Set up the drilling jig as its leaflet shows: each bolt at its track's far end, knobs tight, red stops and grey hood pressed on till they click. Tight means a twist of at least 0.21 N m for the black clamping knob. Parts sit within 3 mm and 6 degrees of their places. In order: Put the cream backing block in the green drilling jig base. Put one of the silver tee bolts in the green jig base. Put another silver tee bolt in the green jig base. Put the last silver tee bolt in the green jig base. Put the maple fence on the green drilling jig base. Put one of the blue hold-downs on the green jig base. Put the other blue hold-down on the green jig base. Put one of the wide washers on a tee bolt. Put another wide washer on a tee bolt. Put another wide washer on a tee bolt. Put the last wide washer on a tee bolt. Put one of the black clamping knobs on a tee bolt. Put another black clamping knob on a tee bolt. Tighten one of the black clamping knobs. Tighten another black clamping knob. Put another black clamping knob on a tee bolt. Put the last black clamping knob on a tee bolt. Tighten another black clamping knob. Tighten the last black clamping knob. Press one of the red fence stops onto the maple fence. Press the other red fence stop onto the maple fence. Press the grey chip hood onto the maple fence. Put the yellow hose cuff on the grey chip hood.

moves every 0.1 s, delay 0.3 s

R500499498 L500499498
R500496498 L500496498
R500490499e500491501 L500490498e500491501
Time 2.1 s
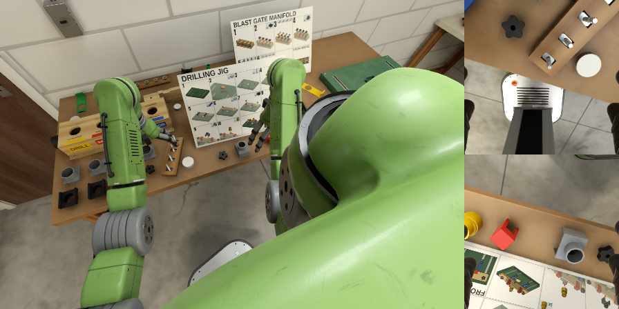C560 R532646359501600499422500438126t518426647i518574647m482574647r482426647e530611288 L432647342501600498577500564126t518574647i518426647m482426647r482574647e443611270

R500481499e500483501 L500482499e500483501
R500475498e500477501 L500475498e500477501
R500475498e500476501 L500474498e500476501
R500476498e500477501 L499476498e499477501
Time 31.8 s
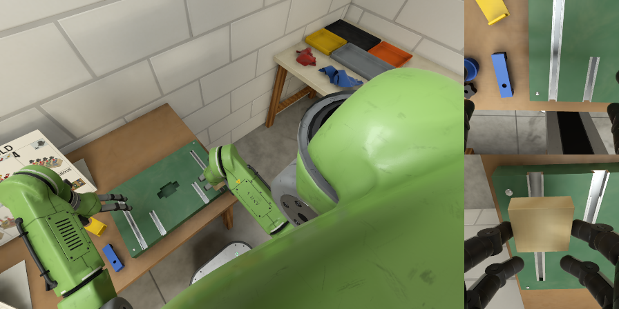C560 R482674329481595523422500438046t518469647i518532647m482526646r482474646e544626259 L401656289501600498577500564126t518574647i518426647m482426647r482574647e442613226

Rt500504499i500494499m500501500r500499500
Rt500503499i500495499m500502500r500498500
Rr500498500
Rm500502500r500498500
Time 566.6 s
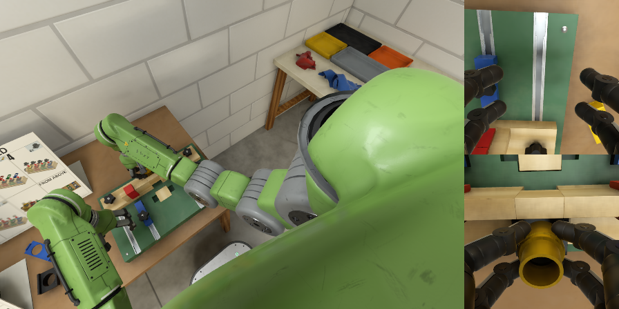C559 R416675338500600500421500438016t519484645i518516645m482516645r482483645e483620303 L405671280499600501423500436067t518541646i518458647m482458646r482541646e449623220

Rt499518492i502473487m502473487r502528487
Rt500504499i500493498m500493498r500507498
Rt500499500i500501500m500501500r500499500
Rt500499500i500501500m500501500r500499500
Rt500499500i500502500m500502500r500499500
Rt500498500i500502500m500502500r500499500
Rt499493500i500508500m500507500r500493500
Rt499489501i500511501m500511501r500490501
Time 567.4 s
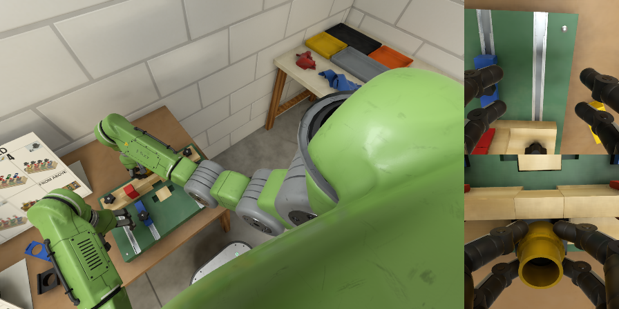C559 R417675338500600500421500438021t520482645i518518645m482518645r482481645e483620302 L405671280499600501423500436067t518541646i518458647m482458646r482541646e450623220

Rt499492501i500512501m500509501r500491501
Ri500510501m500505501r500496501
R501497500i500508501m500502501
R500488500i500500501
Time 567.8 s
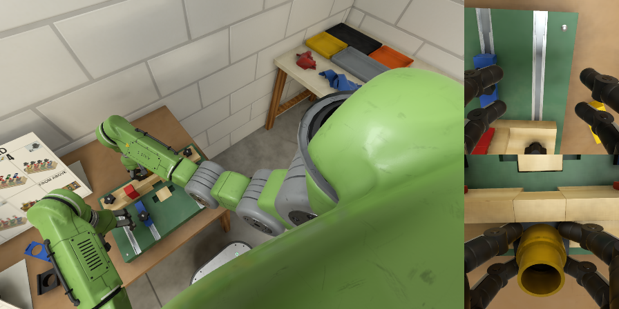C560 R417676337500600500421500438034t519475646i518524645m482525646r482475646e484621302 L405671280499600501423500436067t518541646i518458647m482458646r482541646e450623219

R501478499i500497500
R505467498i500496500
R515464498i500497500
R535473498
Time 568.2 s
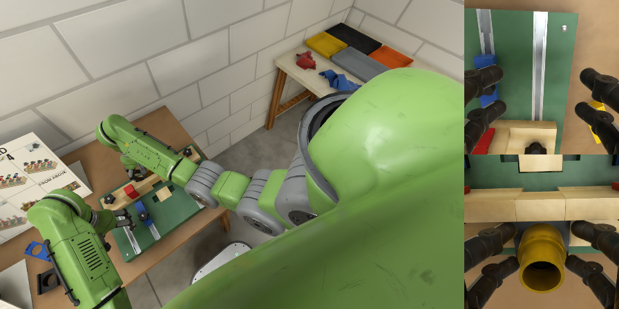C560 R417675337500600500421500438047t518471646i518534647m482530647r482471646e484620302 L405671280499600501423500436067t518541646i518458647m482458646r482541646e450623219

R552484498
R560490499
R560492500e542497486
R560495500e542490483
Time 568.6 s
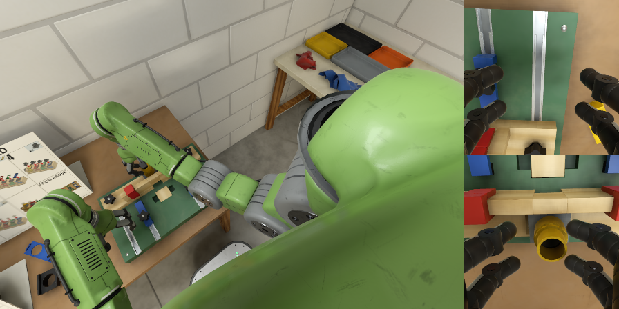C560 R427661336500600500421500438043t518471646i518530647m482530647r482471646e494620299 L406671280499600501423500436067t518541646i518458647m482458646r482541646e451623219

R559497499499500498500e541491481
R559498498e538495480
R555498497e534496479
R547498497e527492481
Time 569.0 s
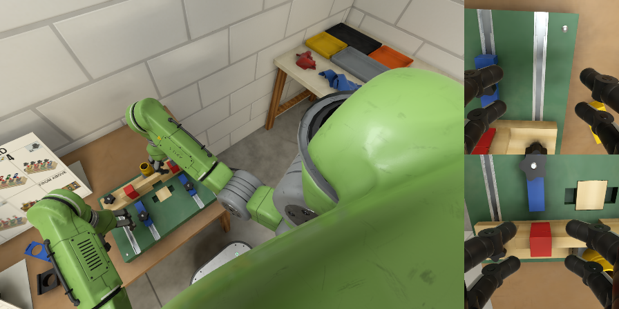C560 R448658337499600500421499438043t518471646i518530647m482530647r482471646e507619294 L405671280499600501423500436067t518541646i518458647m482458646r482541646e450623219

R537498498e520491484
R526499498
R517499499
hold
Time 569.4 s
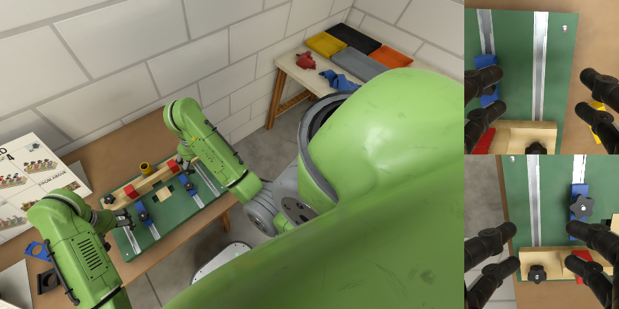C560 R470657336499600500421499438043t518471646i518530647m482530647r482471646e522618285 L405671280499600501423500436067t518541646i518458647m482458646r482541646e450623220

hold
R501500499
hold
L502497496
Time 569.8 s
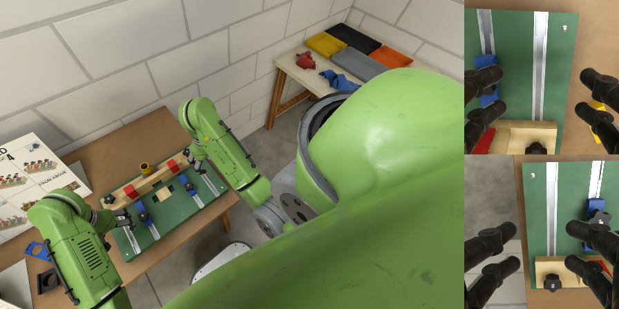C560 R478657336500600499421500438043t518471646i518530647m482530647r482471646e526616282 L405671280499600501423500436067t518541646i518458647m482458646r482541646e450623220

L506489489
L511481482
L513478479
L512479480500500500500
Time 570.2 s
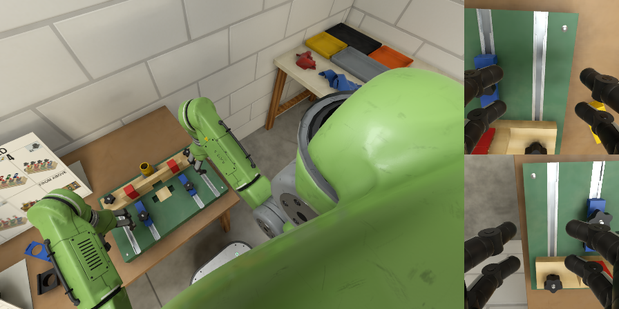C560 R478657336501600499421500438043t518471646i518530647m482530647r482471646e526616282 L405670279499600501423500436067t518541646i518458647m482458646r482541646e450623219

L510484484
L507490489
L503495495
R500500500
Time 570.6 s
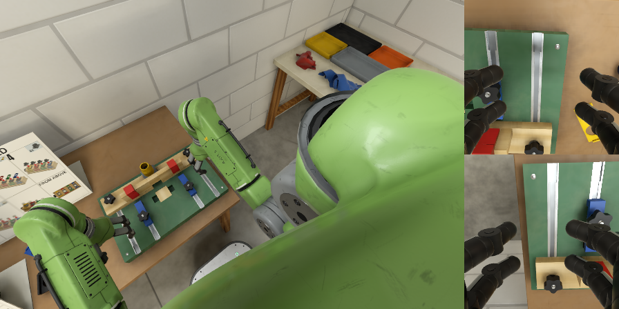C559 R478657336501600499421500438043t518471646i518530647m482530647r482471646e526616282 L410661271499600502423500436067t518541646i518458647m482458646r482541646e456618212

hold
hold
hold
hold
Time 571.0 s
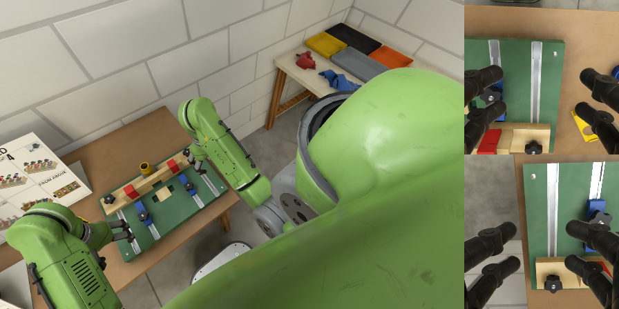C559 R478657336501600499421500438043t518471646i518530647m482530647r482471646e526616282 L411659269499600502423500436067t518541646i518458647m482458646r482541646e456617211

hold
hold
hold
hold
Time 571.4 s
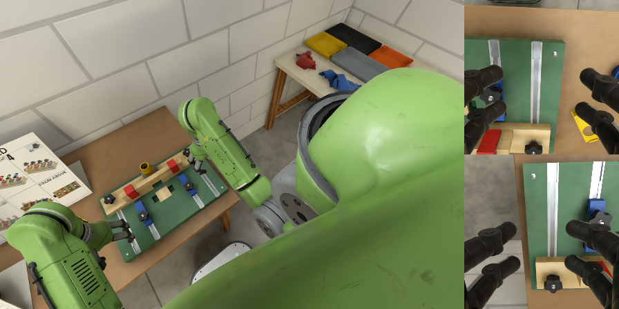C559 R478657336501600499421500438043t518471646i518530647m482530647r482471646e526616282 L411659269499600502423500436067t518541646i518458647m482458646r482541646e456617211

hold
hold
hold
hold
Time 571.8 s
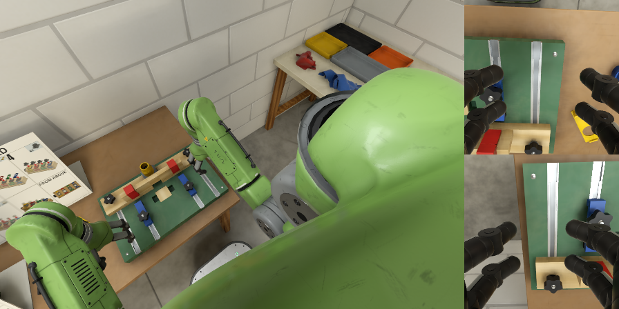C560 R478657336501600499421500438043t518471646i518530647m482530647r482471646e526616282 L411659269499600502423500436067t518541646i518458647m482458646r482541646e456617211

done
